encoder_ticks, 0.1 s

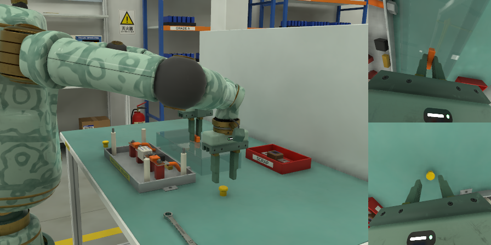R joints 89 51 -94 94 110 -93 -17, 517 -285 51, 0 0 -100, -100 1 0, 42. L joints 97 -1 -107 48 126 -91 -15, 602 23 71, 0 0 -100, 100 0 0, 14. Torso joints 285. Base. Camera 25 -1007 392, 45 87 -22, 89 -46 0
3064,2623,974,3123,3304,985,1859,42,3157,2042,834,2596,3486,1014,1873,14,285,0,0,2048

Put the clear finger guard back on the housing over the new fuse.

3065,2624,974,3125,3304,985,1860,42,3174,2050,840,2616,3497,998,1888,0,285,0,0,2048
